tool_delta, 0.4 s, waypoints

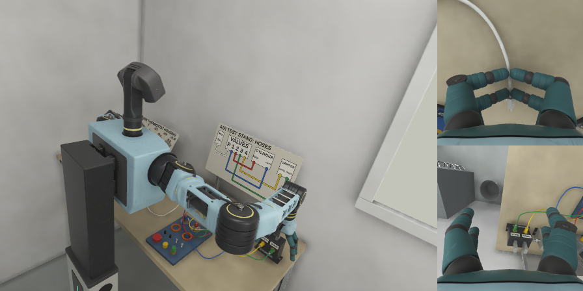R 307 638 672, -1 100 0, -86 0 50, 112, tips 19 -66 131, 19 66 131, -19 66 131, -19 -66 131. L -250 834 1120, 0 100 0, -99 0 17, 0, tips 19 7 110, 19 -9 110, -19 -8 110, -19 8 110. Base. Camera 856, 6 39 92, 99 -15 0

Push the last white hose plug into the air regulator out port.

R500500500500500500499t500500500i500500500m500500500r500500500 L485460469501498528501t500497498i500504498m500504498r500497497 B500500500
